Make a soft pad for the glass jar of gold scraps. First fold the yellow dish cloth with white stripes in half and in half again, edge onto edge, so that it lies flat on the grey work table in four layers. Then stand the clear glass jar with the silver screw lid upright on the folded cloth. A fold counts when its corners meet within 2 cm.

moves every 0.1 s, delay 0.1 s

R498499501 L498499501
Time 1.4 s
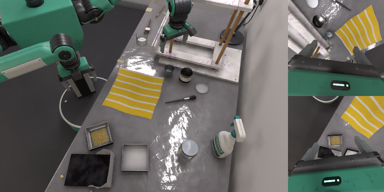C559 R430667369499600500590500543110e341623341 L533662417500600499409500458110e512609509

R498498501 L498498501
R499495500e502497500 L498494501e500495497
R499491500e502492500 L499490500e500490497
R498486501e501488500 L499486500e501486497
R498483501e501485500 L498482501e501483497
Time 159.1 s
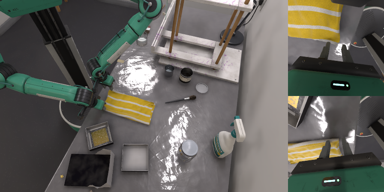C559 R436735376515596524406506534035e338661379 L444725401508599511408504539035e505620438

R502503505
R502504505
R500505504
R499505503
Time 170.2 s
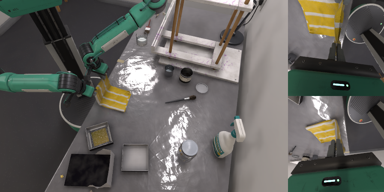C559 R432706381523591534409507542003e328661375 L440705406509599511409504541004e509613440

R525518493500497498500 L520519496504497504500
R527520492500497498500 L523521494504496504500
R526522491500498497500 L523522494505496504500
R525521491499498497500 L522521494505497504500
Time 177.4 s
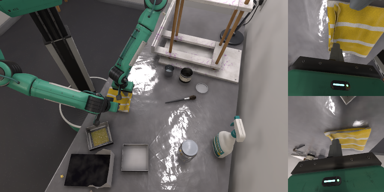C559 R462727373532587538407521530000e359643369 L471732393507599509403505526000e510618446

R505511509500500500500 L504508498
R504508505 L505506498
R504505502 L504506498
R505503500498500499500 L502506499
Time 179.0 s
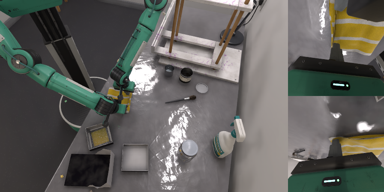C559 R470736373535587535408525530000e374642382 L472729397510598515404505526000e511616446

L502502517505500498500
L503506510
R497499501 L505507503
L506507499
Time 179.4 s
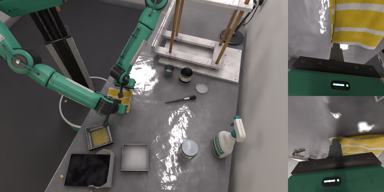C559 R470736373535587535408525530000e374642382 L474732402511597520404506526000e511617447

L505507497
L505507497
L504507498
L503507499
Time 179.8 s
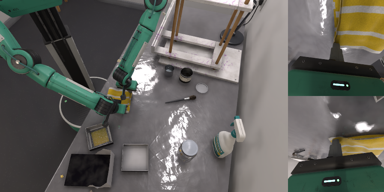C559 R470736373535587535408525530000e374642382 L477735401511597520404506526000e510619446

L501505500
L500502500
hold
hold
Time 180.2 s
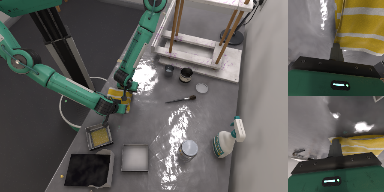C559 R470736373535587535408525530000e374642382 L477736401511597520404506526000e509619446

R498495500 L499498501
R496486499499500499500 L499490500501500499500
R491476497499500497500 L498480498502500499500e503488496
R483467492501501497500 L494470495e505483496
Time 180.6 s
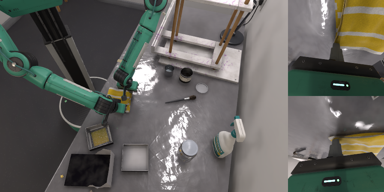C559 R469731373537587534408527530000e366643375 L477732400511597521404506527000e510617446

R475464486501501497500 L490467493e505484497
R469465481501500497500 L487470492e502489495
R473474483 L488478493e500492493
R485486491500500499500 L493489497
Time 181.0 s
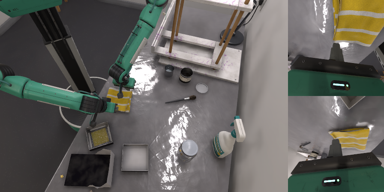C559 R458718365540585535410530531000e348642361 L473721397512597521404506527000e512611444

hold
R500499501
hold
hold
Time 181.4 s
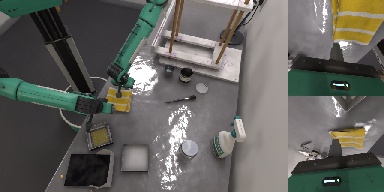C559 R458717365540585534410530531000e347642360 L473720397512597521404506527000e512611444

hold
R497499500
hold
R498499500
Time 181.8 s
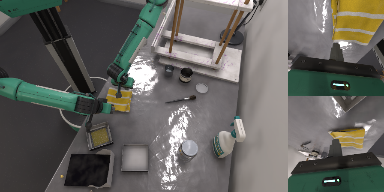C559 R457717364540585534410530531000e347642360 L473720396512597522404506527000e512611444

hold
hold
R494489496501501500524 L502495497499502500524
R488478490 L506489492499506500540
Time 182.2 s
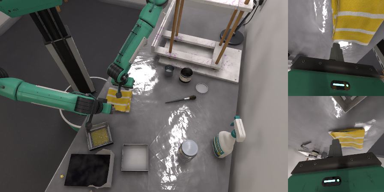C559 R457716364540585535410530532008e346641359 L473720396512597521404506528001e512611444

R482468484501502501500 L510484485498510499540
R479462481501503501500 L513481480498513499540
R477457479501504501500 L517480476498515499540
R476457479502503501500 L520480471497518498540
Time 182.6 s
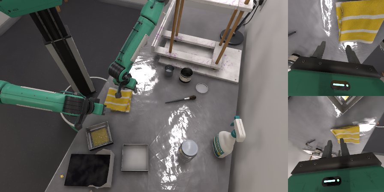C559 R449701355541585534411528536024e335635351 L480712388516597516411508544081e513606443

R477458479502503502500 L522480466497521497529e498484488
R478458479502503502500 L524480461497523495500e495484483
R480462482502503501500 L525483458497524494500e493487482
R482467483501503501500 L525485457497525493500e492490482
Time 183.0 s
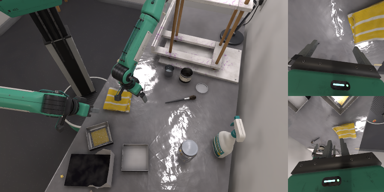C559 R440684346541585534412526541024e326627344 L490705372525597505431515570110e512599438

R484471486501502501500 L525485456498525492500e491490482
R486475489 L525483457498525491500
R488478490501501500500 L525480459499524489500
R490480491501502501500 L526477460499524488500
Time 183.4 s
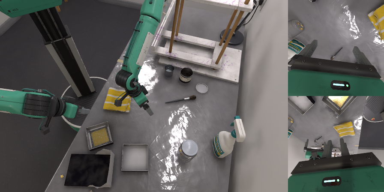C559 R435673340541585534413524543024e320622341 L502698354537592491463523590110e509595431

R490483493 L526474461500525487500e491486485
R492485494 L526472463501524487500e491485485
R492487494500501500500 L524470464502523486500e490485485
R493488495 L524469466502523485500
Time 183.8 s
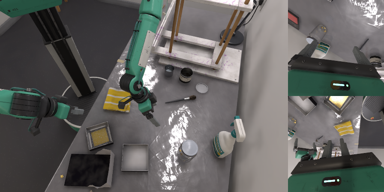C559 R431667337540585533414523545024e317618339 L513688337548585478502525597110e506589425

R494489496500501500500 L524467466502522483500
R494490497 L524467468503521483500e493498490
R495491497 L524465468504520482500e493498492
R495492497501501501500 L523466469505519482500e491497490
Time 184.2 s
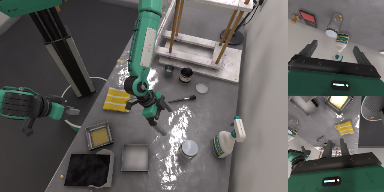C559 R429663334541585533414523546024e315617338 L525674323559573464538514592110e504585422

R496493498 L520469472504517483500e492501491
R496495498 L516474479504513486500e494505493
L509484489502507492500e495504494
R499498501
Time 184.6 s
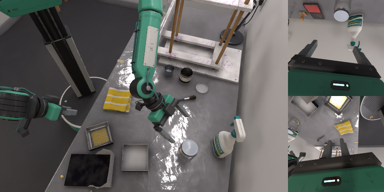C559 R428661333540585533414522547024e315615338 L532664313564563457556500583110e502584420

hold
hold
L499499501500500499500
hold
hold
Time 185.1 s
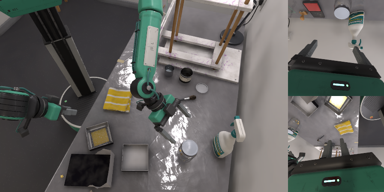C559 R428661333540585533414522547024e315615338 L532664313565562457556500583110e502584420

R500499502
hold
hold
hold
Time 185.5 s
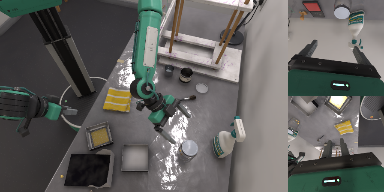C559 R429661334540585533414522547024e315615338 L532664313565562457556500583110e502584420

hold
R499501501 L499500501
R499505501e503508500 L499504501e498509497
R499511501e503514500 L499511502e498515498
R499517501e503520500 L499517502e498522498
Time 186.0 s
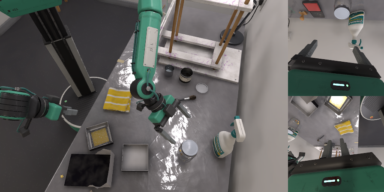C559 R428663334540585533414522547024e315618338 L532666313565562456556500583110e502587420

R499521501e503522501 L499521501e497525497
R499527501e503525502 L499527501e496529496
R499524501e503523501 L499523501e496526496
R499521501e503522500 L499520501e497524497
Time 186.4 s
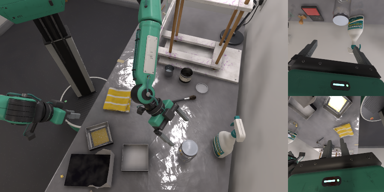C559 R428673334540585534414522547024e315628338 L532676313565563457556500583110e501597419

R499520501e503522500 L499519501e497525497
R499522501e503523500 L499522502e497526497
R499521501e503523500 L499521501e497525497
R499522501e503523500 L499521501e497526497
